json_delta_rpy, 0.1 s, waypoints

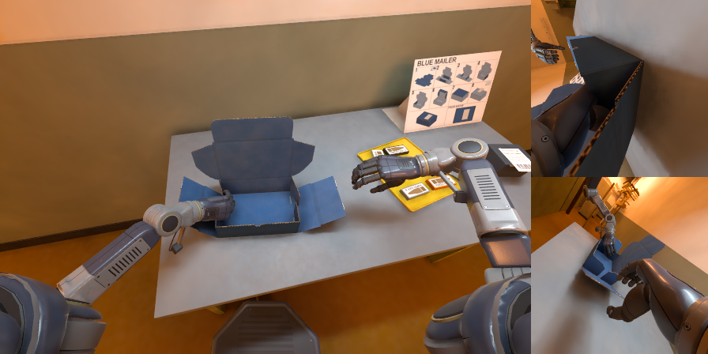R 455 -297 144, 9 44 -89, -2 90 44, 56, tips 15 11 124, 21 82 125, 4 82 125, -12 82 122, -28 85 109. L 471 143 31, 79 1 -61, 11 98 16, 0, tips 15 -43 122, 23 -57 126, 3 -51 125, -12 -46 122, -27 -48 109. Base. Head 0 53. Camera 104 -2 655, 61 0 -80, 0 -100 0

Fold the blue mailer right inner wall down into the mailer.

{"right": {"position": {"x": 2.7, "y": -7.6, "z": -41.0}, "rotation": {"roll": 5.6, "pitch": 0.0, "yaw": 0.5}, "thumb": {"thumb_x": -0.2, "thumb_y": -0.1, "thumb_z": 0.0}, "index": {"index_x": 0.0, "index_y": -0.2, "index_z": 0.0}, "middle": {"middle_x": -0.9, "middle_y": -0.6, "middle_z": 0.0}, "ring": {"ring_x": 0.0, "ring_y": -0.3, "ring_z": 0.2}, "little": {"little_x": 0.7, "little_y": 0.7, "little_z": -0.3}}, "left": {"position": {"x": 1.6, "y": 3.6, "z": -11.3}, "rotation": {"roll": 0.6, "pitch": 0.0, "yaw": -0.4}, "thumb": {"thumb_x": 4.8, "thumb_y": -30.4, "thumb_z": -16.3}, "index": {"index_x": -3.0, "index_y": 22.5, "index_z": -10.5}, "middle": {"middle_x": 2.2, "middle_y": 9.8, "middle_z": -5.2}, "ring": {"ring_x": 0.7, "ring_y": 4.1, "ring_z": -2.1}, "little": {"little_x": 0.1, "little_y": 0.1, "little_z": 0.0}}, "base": {"forward": 0.1, "left": 0.1, "turn_left": 0.0}, "head": {"pan": 0.3, "tilt": -0.2}}
